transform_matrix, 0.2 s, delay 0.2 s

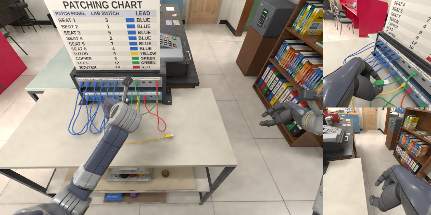R 460 -367 1060, 28 45 -85, 85 -53 0, 15, tips 15 26 124, 15 68 126, 6 43 74, -10 40 66, -21 39 60. L 565 158 1030, 70 -22 -68, -27 -96 4, 1, tips 14 -35 124, 17 -57 125, 7 -45 63, -10 -43 56, -22 -42 51. Base. Head 0 47. Camera 115 0 1492, 68 0 -73, 0 -100 0
right matrix: 0.448 0.849 0.279 0.460 0.720 -0.528 0.451 -0.367 0.530 -0.001 -0.848 1.060; gripper: 0.015; thumb: 0.015 0.026 0.124; index: 0.015 0.068 0.126; middle: 0.006 0.043 0.074; ring: -0.010 0.040 0.066; little: -0.021 0.039 0.060
left matrix: 0.665 -0.270 0.696 0.565 -0.158 -0.962 -0.222 0.158 0.730 0.038 -0.683 1.030; gripper: 0.001; thumb: 0.014 -0.035 0.124; index: 0.017 -0.057 0.125; middle: 0.007 -0.045 0.063; ring: -0.010 -0.043 0.056; little: -0.022 -0.042 0.051
base: 0.000 0.000 0.000
head: -0.001 0.820

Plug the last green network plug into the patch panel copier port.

right matrix: 0.448 0.849 0.280 0.459 0.719 -0.528 0.451 -0.368 0.531 -0.001 -0.847 1.060; thumb: 0.015 0.025 0.124; middle: 0.006 0.044 0.074; little: -0.021 0.039 0.059
left matrix: 0.665 -0.270 0.696 0.564 -0.159 -0.962 -0.222 0.157 0.730 0.037 -0.683 1.030; gripper: 0.000; thumb: 0.020 -0.063 0.112; index: 0.021 -0.030 0.112
base: 0.051 -0.006 0.004
head: -0.004 0.819
